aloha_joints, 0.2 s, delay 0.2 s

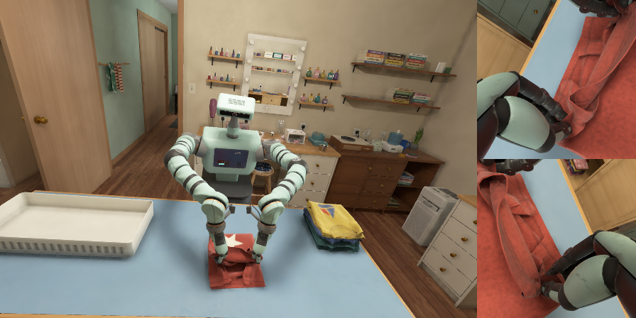R joints 109 32 -96 55 124 -74 44, 659 -62 880, -32 -12 -94, 88 34 -34, 0, tips 13 35 103, 16 49 105, 3 48 105. L joints 107 36 -93 57 122 -76 44, 659 82 882, -32 12 -94, -88 34 34, 0, tips 14 -36 102, 16 -49 104, 3 -49 104. Torso joints 164. Base. Camera 1221 -111 1514, -90 13 -41, 9 99 11
[1.875, 0.626, -1.618, 1.003, 2.122, -1.322, 0.769, 0.00, 0.014, -0.036, 0.102, 0.016, -0.049, 0.104, 0.003, -0.049, 0.104, 1.906, 0.567, -1.673, 0.953, 2.168, -1.296, 0.762, 0.00, 0.013, 0.035, 0.103, 0.016, 0.049, 0.105, 0.003, 0.048, 0.105, 0.164, 0.000, 0.000, 0.000]

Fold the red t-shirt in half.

[1.835, 0.520, -1.585, 0.785, 2.126, -1.327, 0.650, 0.00, 0.015, -0.049, 0.096, 0.017, -0.037, 0.099, 0.004, -0.045, 0.102, 1.865, 0.457, -1.656, 0.720, 2.192, -1.302, 0.634, 0.00, 0.015, 0.051, 0.096, 0.016, 0.036, 0.099, 0.004, 0.043, 0.102, 0.158, 0.000, 0.000, 0.000]
